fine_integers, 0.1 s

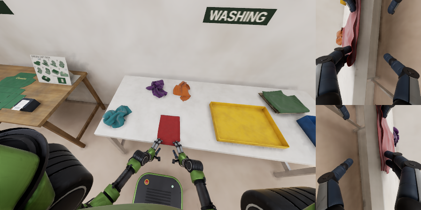R 386 -85 -26, 78 47 -41, 46 0 89, 75, tips 0 -46 146, 12 44 147, -12 49 147. L 387 36 -27, 78 -47 -41, -46 0 -89, 76, tips 0 46 145, 12 -45 147, -12 -49 147. Base. Head 8 52. Camera 105 11 861, 61 9 -79, 14 -99 0
38571,-8501,-2640,13860,18777,13951,7522,0,-4567,14573,1151,4446,14679,-1152,4885,14665,38685,3595,-2690,-13905,18770,-13973,7559,0,4564,14549,1152,-4496,14689,-1152,-4916,14667,0,0,0,1396,9073

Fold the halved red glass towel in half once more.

37583,-8536,-2661,13883,18809,13946,7230,0,-4595,14573,1152,4467,14679,-1151,4344,14667,37574,3639,-2810,-13960,18804,-13951,7162,0,4542,14546,1151,-4523,14684,-1151,-4309,14613,6,1,0,1399,9072
